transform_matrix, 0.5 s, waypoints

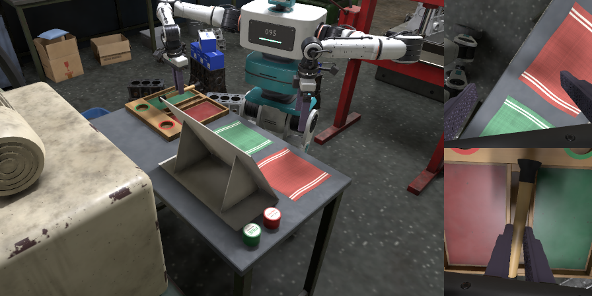R 361 -317 100, -5 3 -100, -37 -93 -1, 16. L 361 243 148, 0 0 -100, 89 45 0, 128. Base. Camera 1425 577 816, -68 -43 -60, -54 84 0
right matrix: 0.928 -0.370 -0.053 0.361 -0.369 -0.929 0.029 -0.317 -0.060 -0.007 -0.998 0.100; gripper: 0.016
left matrix: -0.453 0.891 0.002 0.361 0.891 0.453 -0.004 0.243 -0.004 0.000 -1.000 0.148; gripper: 0.128
base: 0.000 0.000 0.000

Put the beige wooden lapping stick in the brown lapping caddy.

right matrix: 0.959 -0.268 -0.089 0.339 -0.266 -0.964 0.024 -0.313 -0.092 0.001 -0.996 0.073; gripper: 0.000
left matrix: -0.453 0.891 0.002 0.361 0.891 0.453 -0.003 0.243 -0.004 0.000 -1.000 0.148
